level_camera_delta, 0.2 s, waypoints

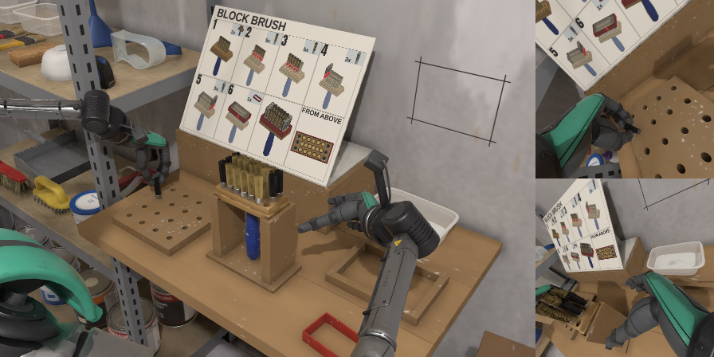R 86 545 756, -79 47 39, 52 17 84, 96, tips 15 -12 123, 21 106 124, 4 106 125, -12 107 122, -28 104 102. L -252 620 1004, 0 100 0, -63 0 -78, 6, tips 14 -35 124, 24 -57 126, 6 -56 125, -10 -41 65, -21 -39 59. Base. Camera 692, -1 53 85, 100 1 0

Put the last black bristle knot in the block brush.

R500500500t500500500i500500500m500500500r500500500l500500500 L500500500500500500494t501492498i498505498m500504499r500500498l500500498 B500501500
